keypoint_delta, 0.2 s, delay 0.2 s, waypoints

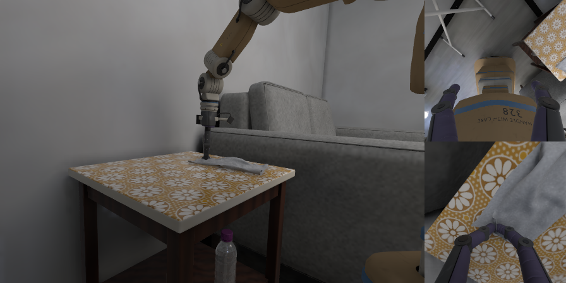R -16 133 768, -3 100 1, 3 1 -100, 0, tips 0 -8 148, 0 7 148. L 92 -268 116, 0 100 0, -9 0 100, 126, tips 0 75 146, 0 -74 147. Camera 650, 0 11 99, 100 -3 0

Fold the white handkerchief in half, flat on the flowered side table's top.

R501502500500499499500499499t500514493i500480490 L500500500499500500499500500
